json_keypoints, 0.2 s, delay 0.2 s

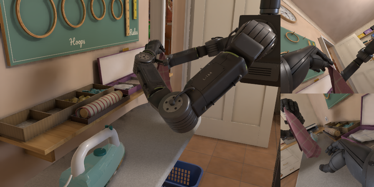R 517 -126 1032, -70 54 -47, 61 79 0, 40, tips 12 13 104, 18 66 105, 3 66 105, -11 66 102, -23 68 92. L 454 28 1218, 2 -93 -36, -24 35 -91, 0, tips 11 -42 104, 22 -39 105, 3 -44 108, -11 -38 102, -23 -40 92. Base. Camera -9 1013 1366, 48 -82 -30, -86 -50 0
{"right": {"points": [600.6, -191.1, 1088.5, 498.7, -149.7, 1032.0, 535.5, -102.5, 1032.0], "thumb": [12.3, 13.2, 104.4], "index": [17.7, 65.7, 105.2], "middle": [3.3, 65.7, 105.4], "ring": [-10.6, 65.9, 102.1], "little": [-22.8, 67.9, 91.7]}, "left": {"points": [451.1, 139.7, 1261.6, 451.3, 31.4, 1208.9, 456.0, 24.5, 1227.0], "thumb": [10.5, -41.6, 103.8], "index": [21.7, -38.9, 104.5], "middle": [3.4, -44.0, 108.1], "ring": [-10.6, -38.2, 102.4], "little": [-22.8, -39.7, 92.0]}, "base": [0.0, 0.0, 0.000]}

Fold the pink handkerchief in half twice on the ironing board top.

{"right": {"points": [600.5, -191.3, 1088.5, 498.5, -149.9, 1032.0, 535.4, -102.5, 1032.0], "thumb": [12.4, 13.2, 104.4], "index": [17.7, 65.8, 105.3], "middle": [3.4, 65.3, 105.3], "ring": [-10.6, 66.1, 102.1], "little": [-22.9, 67.2, 91.7]}, "left": {"points": [451.0, 139.6, 1261.6, 451.2, 31.4, 1208.9, 455.9, 24.4, 1227.0], "thumb": [14.9, -60.4, 94.9], "index": [16.2, -29.2, 99.7], "middle": [3.9, -33.5, 102.7]}, "base": [-0.1, -0.1, 0.000]}
